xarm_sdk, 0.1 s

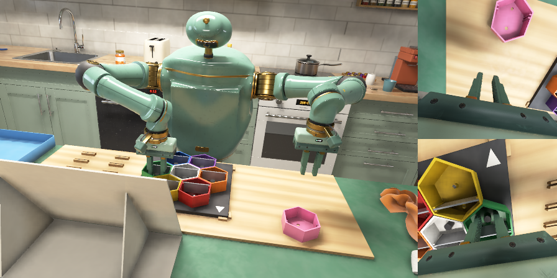R 530 -88 43, 0 -1 -100, 1 -100 1, 27. L 525 359 116, 0 0 -100, 0 -100 0, 22. Base. Camera 1271 144 531, -90 -9 -42, -13 99 6
right.set_servo_cartesian([530.0, -88.5, 43.1, 179.6, 0.1, 0.7])
right.set_gripper_position(208)
left.set_servo_cartesian([525.2, 358.9, 115.7, -179.9, 0.0, 0.2])
left.set_gripper_position(170)
base.move(0.0, 0.0, 0.0)

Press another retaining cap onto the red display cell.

right.set_servo_cartesian([529.7, -88.4, 55.5, 179.6, 0.1, 0.7])
left.set_servo_cartesian([525.0, 358.8, 115.7, -179.9, 0.0, 0.2])
base.move(0.1, 0.0, 0.0)
